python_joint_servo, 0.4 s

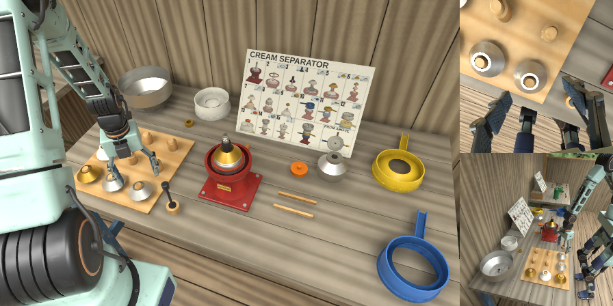R joints -25 43 -2 116 3 21 -10, 423 165 94, -1 -1 -100, 50 -87 0, 94. Torso joints 408. Base. Camera -82 -286 815, 65 20 -73, 22 -97 -7
arm.servo_j([-0.432, 0.757, -0.036, 2.023, 0.056, 0.370, -0.167])
arm.gripper.move(0.094)
torso.move(0.408)
base.move(0.000, 0.000, 0.000)

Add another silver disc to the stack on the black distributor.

arm.servo_j([-0.461, 0.783, -0.033, 2.010, 0.064, 0.352, -0.142])
